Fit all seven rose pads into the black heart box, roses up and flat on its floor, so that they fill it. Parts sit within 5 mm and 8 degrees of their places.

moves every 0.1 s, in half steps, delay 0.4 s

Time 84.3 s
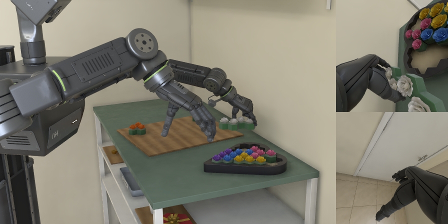C517 R507575460500600500597500476080t513490603i518589604m503589605r489590602l476588586e425548420 L568625624515592537408499539044t513498605i513421606m505462553r491465548l482466543e475571648

L504530474501490499500
L501520490t502477499i500518501r500499499l500499500
hold
L497500500499500499500
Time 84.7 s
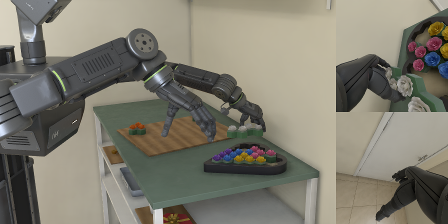C517 R507575459500600500597500476080t513490603i518589604m503589605r489590602l476588586e425548420 L572627612508592539403499522044t513498605i513421606m505462553r491465548l482466543e482573640

L497498500
hold
hold
L497502497501502501500
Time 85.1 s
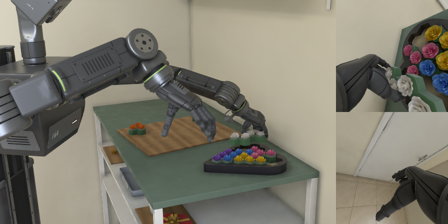C517 R507575459500600500597500476080t513490603i518589604m503589605r489590602l476588586e425548420 L573631609507591540402499518044t513498605i512421606m505462553r491465547l482465543e485575637

L497506497e504496493
L496510496501504501500
L496512499
L496514499
L497512500
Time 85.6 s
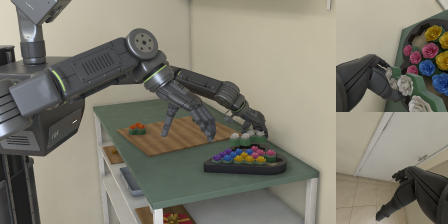C517 R507575459500600500597500476080t513490603i518589604m503589605r489590602l476588586e425548420 L573632609507592539402500518044t514498605i512421606m505462553r491464547l482465543e485575637

L499512499
L500512500t500478499r500499500
L499512501
L499512501
